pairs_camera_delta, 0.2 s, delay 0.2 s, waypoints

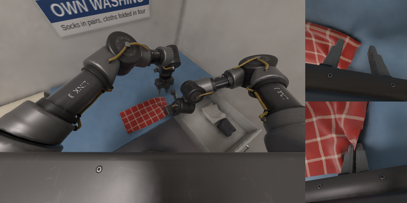R 96 49 677, -26 14 96, 88 -38 29, 3. L 70 -65 704, -2 58 81, 92 -32 25, 49. Base. Head 0 57. Camera 1415, 0 -54 -84

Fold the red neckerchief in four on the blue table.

R: position x=-1 y=+0 z=+2 rotation rx=+1.4 ry=-0.6 rz=+0.5 grip=+3 | L: position x=+1 y=+3 z=+1 rotation rx=-0.1 ry=+0.0 rz=+0.0 | base forward=+0 left=+0 turn_left=+0.0 | head pan=+0.1 tilt=-0.2
